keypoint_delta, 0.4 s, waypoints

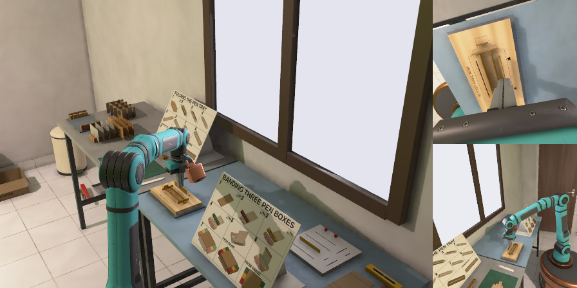R -177 1041 1784, 0 100 0, 83 0 56, 1. Base. Camera 1115, -1 43 90, 100 2 0

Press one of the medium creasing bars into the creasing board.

R500501499504501503497501498 B500500500
